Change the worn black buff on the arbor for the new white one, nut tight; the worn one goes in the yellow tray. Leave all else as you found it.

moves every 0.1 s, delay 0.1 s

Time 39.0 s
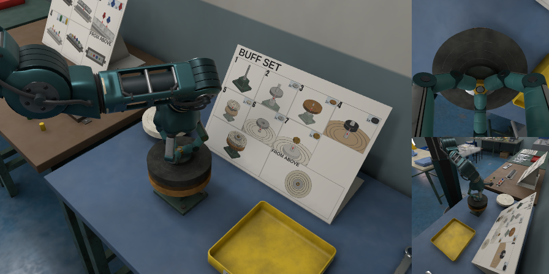C540 R490645405501600500578499438012t500485634i513507634m488507634e443573370

R500497501499440497500
R499498501499439497500
R499498500498439497500
R499498500498439498500
R499498500497440499500
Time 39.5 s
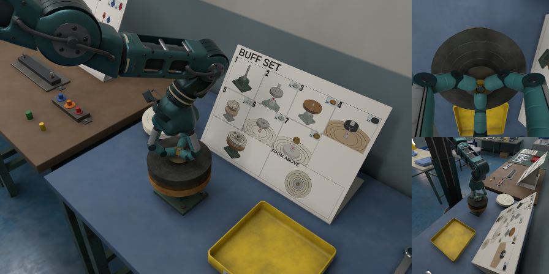C540 R490645405504600503592495539012t500486634i513507635m488507635e451559382

R500498501496439500500
R500498501496439500500
R500498501497439500500
R499498501498440499500
R499499500499439499500
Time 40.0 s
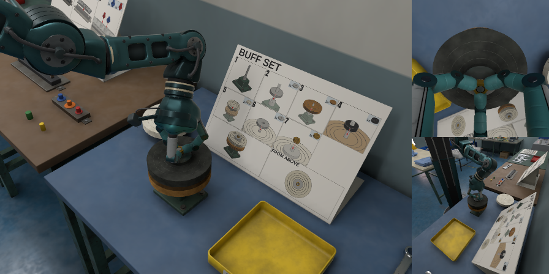C540 R490645406500600501510499600012t500485635i513507635m488507635e441568385

R499498500500439499500
R499498500500439499500
R499497500500439498500
R499496499501439498500
R499495499501439499500i477486478
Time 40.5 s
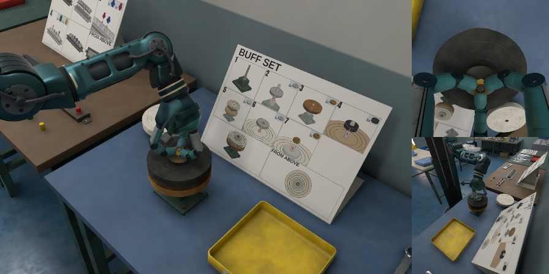C540 R490645406498600499417499556012t500485635i513507635m488507635e424584375

R499496499501441499500
R500498500501445499500
R501498500502463498500
R501498500502483498500
R500499500t500516488i478486479m521487480
